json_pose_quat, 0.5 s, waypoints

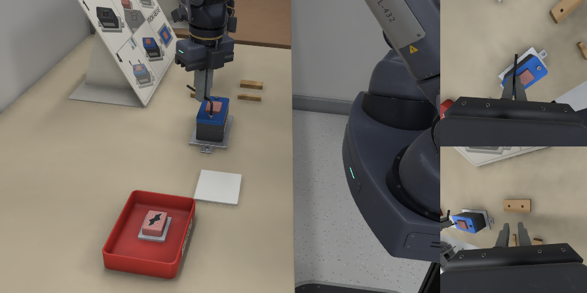R 488 -300 78, 0 42 -91, 0 -91 -42, 18. L 486 -72 97, 2 -3 -100, -73 -68 0, 4. Base. Camera 376 770 521, 6 -84 -54, -99 -12 6
{"right": {"position": [0.488, -0.300, 0.078], "rotation": [0.217, -0.976, 0.000, -0.002], "gripper": 0.018}, "left": {"position": [0.486, -0.072, 0.097], "rotation": [0.008, 0.918, -0.397, 0.015], "gripper": 0.004}, "base": [0.000, 0.000, 0.000]}

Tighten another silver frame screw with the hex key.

{"right": {"position": [0.488, -0.300, 0.077]}, "left": {"position": [0.481, -0.077, 0.096], "rotation": [0.017, 0.862, -0.507, 0.016], "gripper": 0.000}}
